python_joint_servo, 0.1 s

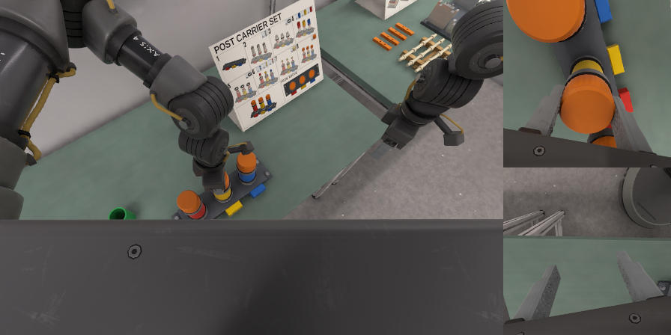R joints 103 52 -119 126 -70 -5 110, 410 -340 212, 0 0 -100, -79 62 -1, 67. L joints 93 4 -123 126 -61 -16 -56, 337 89 140, 0 0 -100, -99 -11 0, 52. Torso joints 931. Base. Camera 110 0 724, 41 0 -91, 0 -100 0
right.servo_j([1.801, 0.901, -2.085, 2.203, -1.219, -0.083, 1.918])
right.gripper.move(0.067)
left.servo_j([1.626, 0.064, -2.148, 2.200, -1.060, -0.277, -0.982])
left.gripper.move(0.052)
torso.move(0.931)
base.move(0.000, 0.000, 0.000)

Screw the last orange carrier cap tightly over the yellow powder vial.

right.servo_j([1.802, 0.901, -2.085, 2.204, -1.219, -0.082, 1.919])
left.servo_j([1.644, 0.057, -2.171, 2.202, -1.027, -0.275, -1.496])
left.gripper.move(0.045)
